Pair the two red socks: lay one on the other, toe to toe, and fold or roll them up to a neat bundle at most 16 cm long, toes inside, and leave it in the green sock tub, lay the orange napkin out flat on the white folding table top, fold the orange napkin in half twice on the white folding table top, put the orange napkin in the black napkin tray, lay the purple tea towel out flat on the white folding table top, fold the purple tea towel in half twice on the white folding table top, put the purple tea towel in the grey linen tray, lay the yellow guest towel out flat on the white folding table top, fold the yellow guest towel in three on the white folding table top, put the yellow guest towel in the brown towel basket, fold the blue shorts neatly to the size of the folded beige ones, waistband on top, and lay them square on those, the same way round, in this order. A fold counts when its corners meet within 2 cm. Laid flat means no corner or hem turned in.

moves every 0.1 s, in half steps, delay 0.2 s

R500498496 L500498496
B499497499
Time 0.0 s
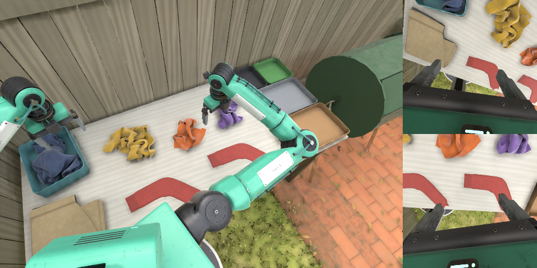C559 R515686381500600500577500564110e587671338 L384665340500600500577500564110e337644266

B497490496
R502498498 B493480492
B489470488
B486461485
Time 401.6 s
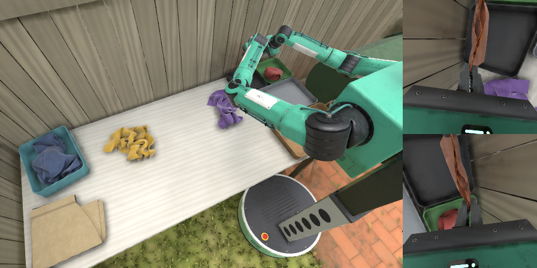C559 R592721526472589537461454580005e688684460 L566721512488589544539545419003e539671400

hold
R498496496 L500496498
L500494496
R498496496
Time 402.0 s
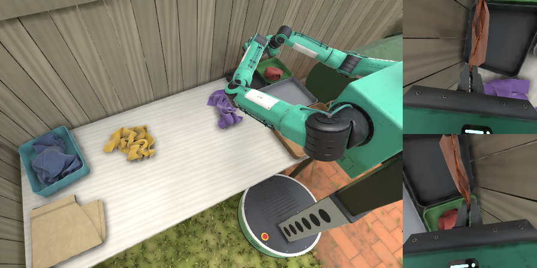C559 R592721526472589537461454580005e688684460 L565721512488589544539545420003e539672400

hold
hold
hold
hold
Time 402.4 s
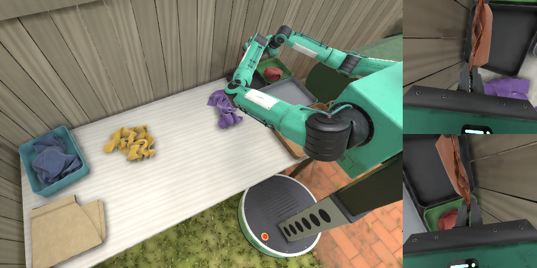C559 R592721526472589537461454580005e688684460 L565721512488589544539545420003e539671400

R500496496
hold
hold
hold
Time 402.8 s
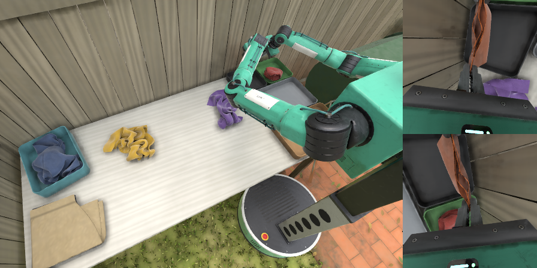C559 R592721526472589537461454580005e688684460 L565721512488589544539545420003e539671400

hold
hold
hold
hold
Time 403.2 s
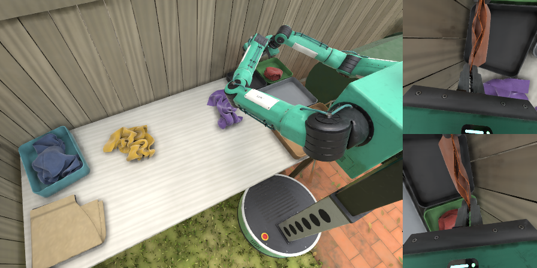C559 R592721526472589537461454580005e688684460 L565721512488589544539545420003e539671400

hold
R492510510498500500500 L492510510
R483520524498500498500 L481520524498500500500
R479526530498500498500 L477526534498500498500
R479526528498500498500 L479524536498500498500
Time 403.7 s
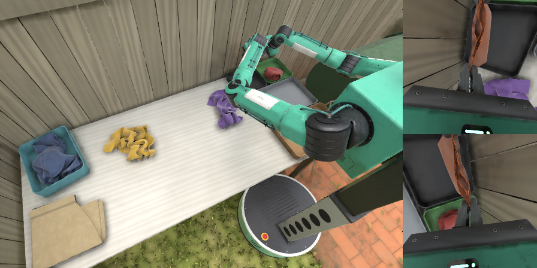C559 R591721526472589536461455580005e687683460 L565722512488589544539545420003e540671400

R481526528498500500500 L481524532
R483524524498500500500 L483522528498500500500
R490524516 L488526516
R494526508 L494526506
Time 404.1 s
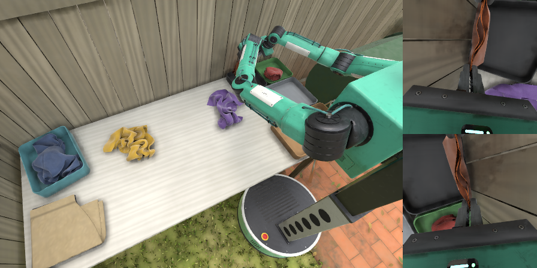C559 R587728533473590534460457581005e678681460 L560728520489590542539543419003e548669405

R498530502 L496528500
R498528498 L498526500
R502522494 L502524494
R506518490 L504518488
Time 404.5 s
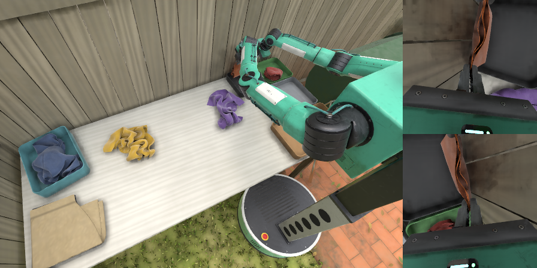C559 R585734536473590534460458581005e673680459 L558734524489590541539542418003e555668408

R506514488 L504516484
R506514486 L504516484
R508518482 L506520480
R510522478 L511522476
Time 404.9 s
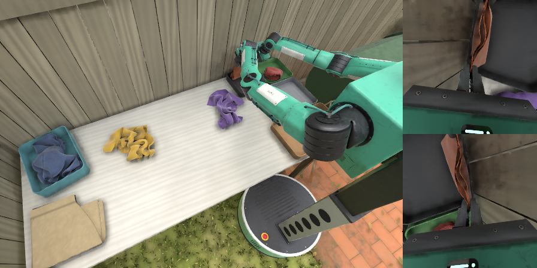C559 R586739535473590534460458581005e673682458 L559739523489590542539542418003e556671408

R511522476498500498500 L511524474
R511524476 L513522474498500498500e496510494
R511524476 L511524472
R511524476 L511522472
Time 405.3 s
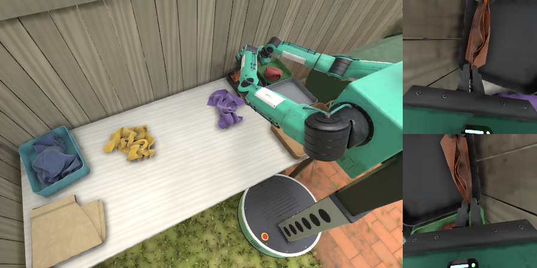C559 R587744531474591533460458582005e676686456 L561744519489590542539542418003e554675405

R511524474 L513522472
R511522474 L511522476
R513524476498500500500 L513524476498500500500
R512524478 L513524474
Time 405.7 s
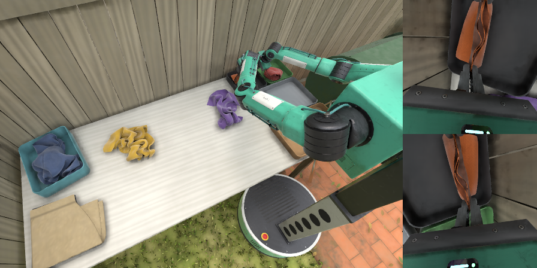C559 R589749527474591533460459582005e680690454 L563750514490591541540541418003e551679402

R512522478498500498500 L511520476498500498500
R511520476498500498500 L508520478
R508516478496500498500 L508518480498500498500
R508518478 L508520478496500498500
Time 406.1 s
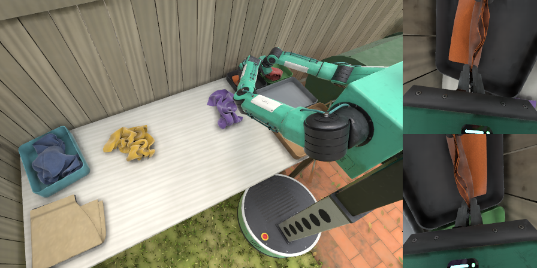C559 R592755522475591532460460582005e683694452 L566755509490591540540540418003e550682399

R508518480496500500500 L508520478
R508520480 L508520478496500498500
R508518480498500498500 L508516480
R510518478496500498500 L508514480496500498500
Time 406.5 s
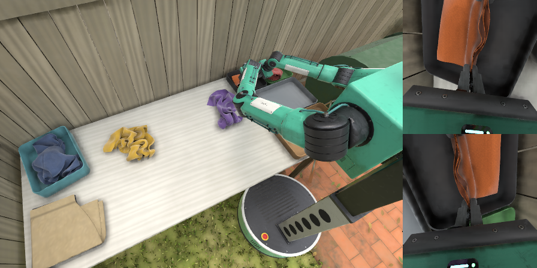C559 R594760518475592530459462583005e685696450 L567760505491592538541538417003e549685397

R508516482496500498500 L506514482
R506514488496500498500 L504514486496500498500
R506512488496500498500 L504514488496500498500
R506510490496500498500 L504512490496500498500
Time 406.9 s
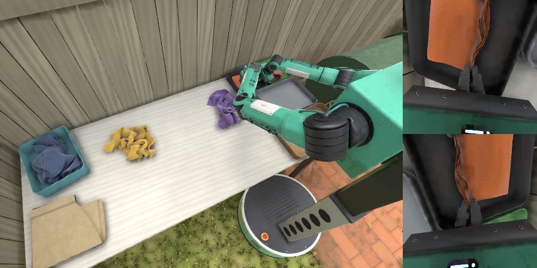C559 R596764515476593528459465584005e686698449 L569764502493593535541535416003e549687395

R504506492 L504508492
hold
hold
hold
